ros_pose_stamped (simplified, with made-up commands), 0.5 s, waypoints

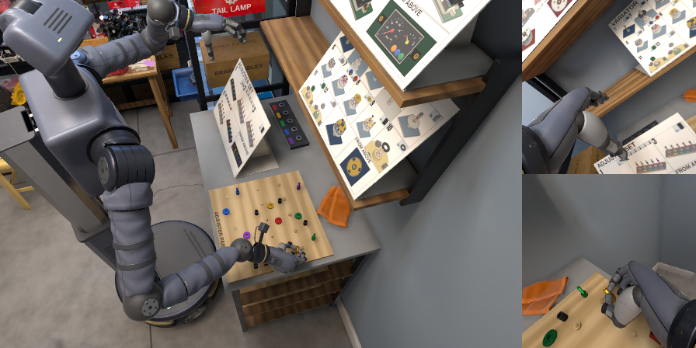R 421 -489 44, 79 14 -59, 17 -98 0, 0, tips 18 36 106, 19 54 108, 6 44 65, -10 42 57, -22 41 52. L 511 46 492, 38 -16 -91, -85 34 -41, 96, tips 15 12 123, 21 -106 124, 4 -106 125, -13 -107 122, -28 -104 102. Base. Camera 74 -769 1082, 33 48 -81, 82 -57 -1
right_pose: {position: {x: 0.4211, y: -0.4891, z: 0.0440}, orientation: {x: -0.888, y: -0.078, z: -0.451, w: 0.039}}
right_gripper: {position: 0.0000}
right_thumb: {thumb_x: 0.0176, thumb_y: 0.0361, thumb_z: 0.1061}
right_index: {index_x: 0.0192, index_y: 0.0539, index_z: 0.1079}
right_middle: {middle_x: 0.0064, middle_y: 0.0441, middle_z: 0.0650}
right_ring: {ring_x: -0.0098, ring_y: 0.0425, ring_z: 0.0572}
right_little: {little_x: -0.0215, little_y: 0.0412, little_z: 0.0521}
left_pose: {position: {x: 0.5107, y: 0.0458, z: 0.4917}, orientation: {x: -0.548, y: 0.810, z: -0.174, w: 0.115}}
left_gripper: {position: 0.0960}
left_thumb: {thumb_x: 0.0150, thumb_y: 0.0120, thumb_z: 0.1231}
left_index: {index_x: 0.0211, index_y: -0.1057, index_z: 0.1242}
left_middle: {middle_x: 0.0040, middle_y: -0.1062, middle_z: 0.1253}
left_ring: {ring_x: -0.0125, ring_y: -0.1069, ring_z: 0.1215}
left_little: {little_x: -0.0281, little_y: -0.1044, little_z: 0.1022}
base: {forward: 0.0000, left: 0.0000, turn_left: 0.000}

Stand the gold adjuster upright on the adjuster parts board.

right_pose: {position: {x: 0.4199, y: -0.4907, z: 0.0400}, orientation: {x: -0.889, y: -0.076, z: -0.450, w: 0.039}}
right_gripper: {position: 0.0002}
right_thumb: {thumb_x: 0.0176, thumb_y: 0.0386, thumb_z: 0.1052}
right_index: {index_x: 0.0192, index_y: 0.0519, index_z: 0.1069}
right_middle: {middle_x: 0.0064, middle_y: 0.0440, middle_z: 0.0674}
right_ring: {ring_x: -0.0098, ring_y: 0.0413, ring_z: 0.0599}
right_little: {little_x: -0.0215, little_y: 0.0402, little_z: 0.0541}
left_pose: {position: {x: 0.5107, y: 0.0453, z: 0.4915}, orientation: {x: -0.548, y: 0.810, z: -0.173, w: 0.115}}
base: {forward: 0.0000, left: -0.0001, turn_left: 0.000}
